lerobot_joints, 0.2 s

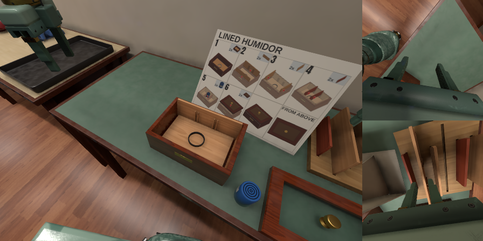R joints 105 67 -92 85 -126 114 1, 514 -455 139, 0 0 -100, -34 -94 0, 26. L joints 118 63 -86 93 156 -143 8, 484 388 271, 0 0 -100, 99 17 0, 66. Torso joints 280. Base. Camera 165 13 470, 63 11 -77, 17 -99 0
{"right_j1.pos": 105.1, "right_j2.pos": 66.5, "right_j3.pos": -92.1, "right_j4.pos": 84.5, "right_j5.pos": -125.6, "right_j6.pos": 113.8, "right_j7.pos": 0.6, "right_grip.pos": 24, "left_j1.pos": 118.4, "left_j2.pos": 62.8, "left_j3.pos": -85.7, "left_j4.pos": 92.5, "left_j5.pos": 156.1, "left_j6.pos": -142.6, "left_j7.pos": 7.6, "left_grip.pos": 60, "t1.pos": 280.5, "forward.pos": 0.0, "left.pos": 0.0, "turn_left.pos": 0.0}

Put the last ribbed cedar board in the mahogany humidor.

{"right_j1.pos": 102.9, "right_j2.pos": 67.0, "right_j3.pos": -91.7, "right_j4.pos": 85.1, "right_j5.pos": -125.0, "right_j6.pos": 111.3, "right_j7.pos": 2.0, "right_grip.pos": 24, "left_j1.pos": 118.4, "left_j2.pos": 62.8, "left_j3.pos": -85.7, "left_j4.pos": 92.5, "left_j5.pos": 156.1, "left_j6.pos": -142.6, "left_j7.pos": 7.6, "left_grip.pos": 60, "t1.pos": 280.4, "forward.pos": 0.1, "left.pos": 0.0, "turn_left.pos": 0.0}
